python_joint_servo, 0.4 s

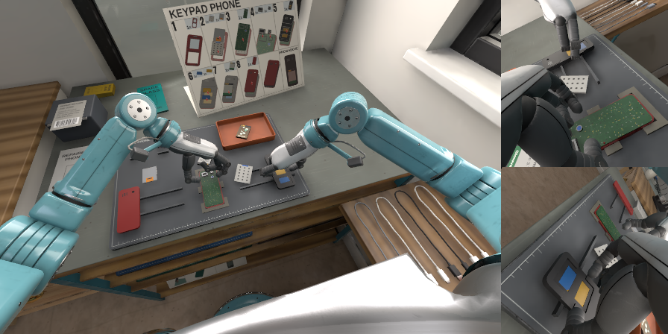R joints 34 49 -33 117 77 -72 -52, 419 -184 17, 20 0 -98, -1 100 0, 29, tips 16 18 107, 16 78 108, 6 45 63. L joints 56 11 -46 76 80 -90 -35, 444 2 22, -35 -1 -94, -1 100 0, 23, tips 16 -21 107, 16 -73 107, 6 -44 73. Torso joints 294. Base. Camera 143 -20 479, 56 -16 -81, -28 -96 0
right.servo_j([0.586, 0.859, -0.579, 2.041, 1.352, -1.259, -0.900])
right.gripper.move(0.029)
right.move_thumb(0.016, 0.018, 0.107)
right.move_index(0.016, 0.078, 0.108)
right.move_middle(0.006, 0.045, 0.063)
left.servo_j([0.985, 0.185, -0.803, 1.320, 1.388, -1.572, -0.617])
left.gripper.move(0.023)
left.move_thumb(0.016, -0.021, 0.107)
left.move_index(0.016, -0.073, 0.107)
left.move_middle(0.006, -0.044, 0.073)
torso.move(0.294)
base.move(0.000, 0.000, 0.000)

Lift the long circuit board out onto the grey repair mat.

right.servo_j([0.614, 0.849, -0.586, 2.036, 1.364, -1.289, -0.878])
right.gripper.move(0.035)
right.move_thumb(0.015, 0.012, 0.110)
right.move_index(0.016, 0.081, 0.112)
right.move_middle(0.006, 0.043, 0.070)
left.servo_j([0.983, 0.186, -0.803, 1.322, 1.388, -1.571, -0.619])
left.gripper.move(0.030)
left.move_thumb(0.016, -0.016, 0.107)
left.move_index(0.016, -0.078, 0.108)
left.move_middle(0.006, -0.044, 0.075)
